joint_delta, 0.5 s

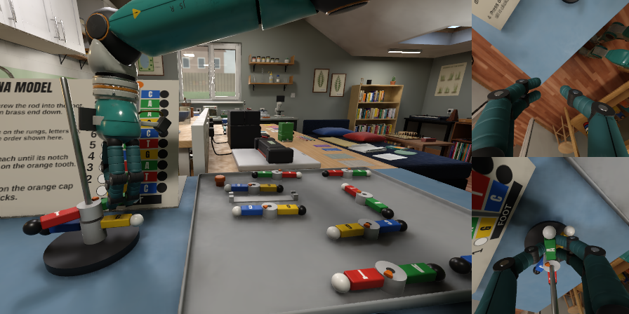R joints 109 31 -89 67 -72 76 35, 541 12 71, -9 11 -99, -93 -37 4, 11, tips 0 -14 145, 12 14 146, -12 14 146. L joints 109 85 -66 97 -72 106 -115, 464 333 291, 0 0 -100, -91 -42 0, 30, tips 0 24 145, 12 -23 147, -12 -23 147. Torso joints 446. Base. Head -24 15. Camera 191 -38 216, 88 -39 -26, -40 -91 0

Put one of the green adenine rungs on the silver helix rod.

R499499500500499499500500t500499500i500501500m500501500 L500500500500500500500501t500500500i500499500m500500500 B500500500
